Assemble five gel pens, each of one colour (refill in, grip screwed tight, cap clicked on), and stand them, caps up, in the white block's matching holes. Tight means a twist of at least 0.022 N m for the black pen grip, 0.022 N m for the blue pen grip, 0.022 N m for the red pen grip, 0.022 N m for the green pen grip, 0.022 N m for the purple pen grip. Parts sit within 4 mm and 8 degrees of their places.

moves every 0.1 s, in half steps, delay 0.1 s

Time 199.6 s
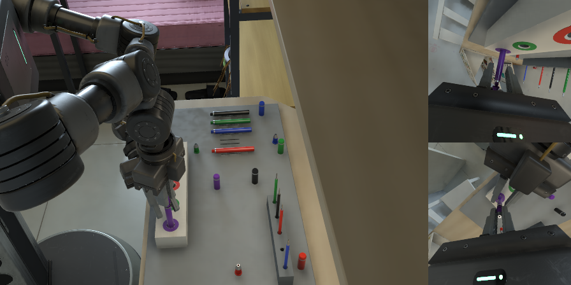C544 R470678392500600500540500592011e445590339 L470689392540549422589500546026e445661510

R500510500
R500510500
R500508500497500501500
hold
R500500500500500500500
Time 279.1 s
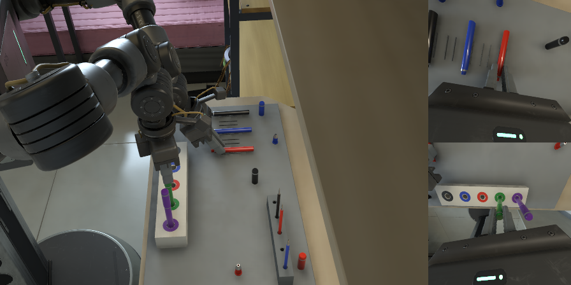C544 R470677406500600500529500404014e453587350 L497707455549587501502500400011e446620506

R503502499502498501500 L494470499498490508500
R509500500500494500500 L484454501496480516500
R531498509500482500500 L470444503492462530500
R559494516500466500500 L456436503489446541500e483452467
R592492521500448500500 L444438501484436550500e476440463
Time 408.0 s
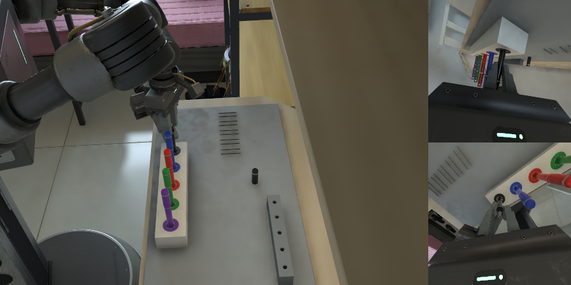C544 R468681447500600500478500402024e468588390 L468689447540549422589500545012e435662564

R500498500500370500500
R500498500500370500500e495488502
R500500500500368500500
R500500500500370500500
R498500499500370500500e493490501
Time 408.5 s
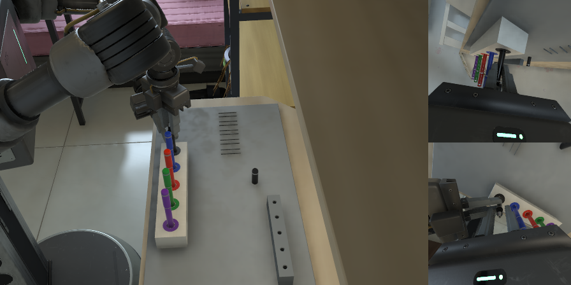C544 R468680447500600500578500437024e466585390 L468689447540549422589500545012e435662564

R498500499500370500500
R500500500500368500500
R500500500500368500500e493486501
R500500500500370500500
R500500500500380500500
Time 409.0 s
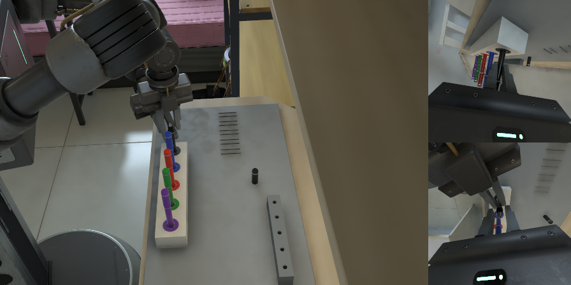C544 R468681447500600500591500541024e465583391 L468689447540549422589500545012e435662564

R500498500500394500476
R500498500500426500500
R500500500500456500500
R500500500500482500500
hold
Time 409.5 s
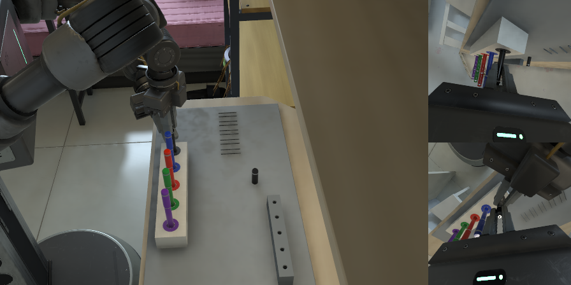C544 R468681447500600500538500593011e464582391 L468689447540549422589500545012e435662564

hold
hold
hold
R500500500500516500500e497496501
R500500500500538500500
R500500500500570500500
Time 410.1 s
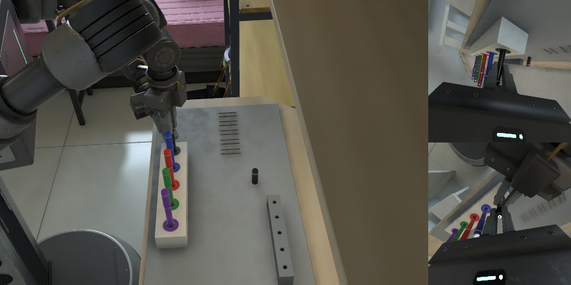C544 R468681447500600500542500591011e464582391 L468689447540549422589500545012e435662564

R500500500500600500500
R500500500500620500500e505506498
R500500500500628500500
R500500500500630500500
R500500500500632500500e504510496
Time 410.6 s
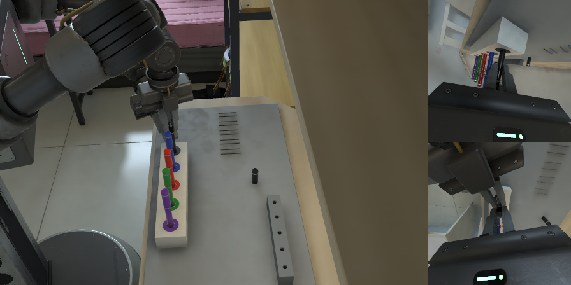C544 R468681447500600500597500524011e465583391 L468689447540549422589500545012e435662564

R500500500500632500500
R500500500500630500500
R498500499500632500500e506508496
R498500499500632500500
R497500501500632500500
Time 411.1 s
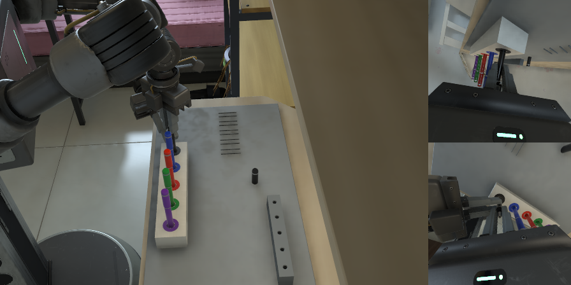C544 R468681447500600500565500424011e466586390 L468689447540549422589500545012e435662564

R499500502500632500500e504508497
R499500502500632500500
R499500502500630500500
R499500502502630501500e504508496
R500500500502630501500
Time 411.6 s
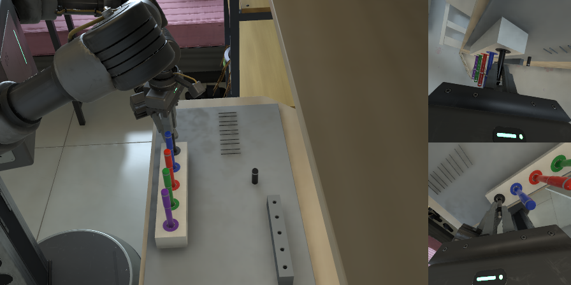C544 R468681447500600499461499408011e468588390 L468689447540548422589500545012e435662564

R498500499500632500500
R497500501500632500500
R499500502500632500500e504506497
R499500502500630500500
R500500500500624500500
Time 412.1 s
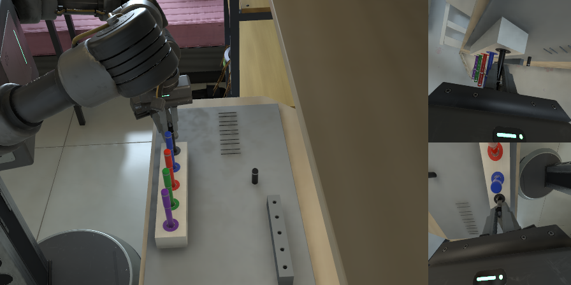C544 R468681447500600500400500493011e469590389 L468689447540548422589500545012e435662564

R500500500500610500500
R500500500500578500500
R500500500500548500500
hold
R498500499502508501500
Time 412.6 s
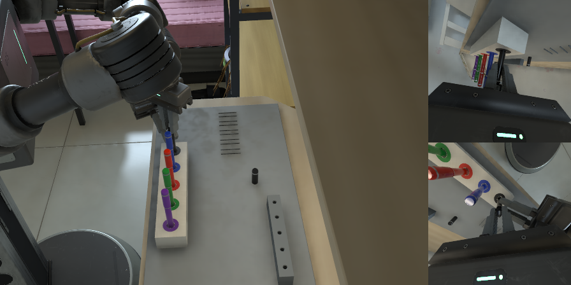C544 R468681447500600500419500559011e470592389 L468689447540549422589500545012e435662564

hold
R498500499500500500500
hold
R498500499500504500500e496494503
R498500499500512500500
